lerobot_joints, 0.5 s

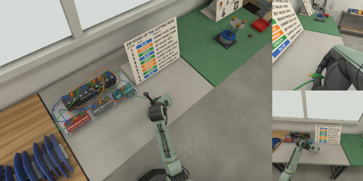R joints 9 15 107 -33 -92 82, 637 -198 43, 43 0 -90, -5 -100 -2, 2, tips 21 38 128, 25 65 131, 8 54 76, -13 51 67. Torso joints 614. Base. Camera 384 187 948, 36 -30 -88, -52 -85 7
{"j1.pos": 9.4, "j2.pos": 15.3, "j3.pos": 106.7, "j4.pos": -33.1, "j5.pos": -92.5, "j6.pos": 81.6, "grip.pos": 2, "thumb_x.pos": 21.0, "thumb_y.pos": 38.1, "thumb_z.pos": 128.3, "index_x.pos": 24.7, "index_y.pos": 65.1, "index_z.pos": 131.5, "middle_x.pos": 8.3, "middle_y.pos": 54.1, "middle_z.pos": 75.9, "ring_x.pos": -13.4, "ring_y.pos": 50.9, "ring_z.pos": 67.1, "t1.pos": 613.9, "forward.pos": 0.0, "left.pos": 0.0, "turn_left.pos": 0.0}

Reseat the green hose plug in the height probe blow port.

{"j1.pos": 7.0, "j2.pos": 20.6, "j3.pos": 97.5, "j4.pos": -42.6, "j5.pos": -101.9, "j6.pos": 99.6, "grip.pos": 0, "thumb_x.pos": 23.2, "thumb_y.pos": 46.2, "thumb_z.pos": 124.9, "index_x.pos": 26.7, "index_y.pos": 54.3, "index_z.pos": 125.4, "middle_x.pos": 8.3, "middle_y.pos": 54.2, "middle_z.pos": 76.0, "ring_x.pos": -13.3, "ring_y.pos": 50.6, "ring_z.pos": 67.8, "t1.pos": 613.9, "forward.pos": 0.0, "left.pos": 0.0, "turn_left.pos": 0.0}
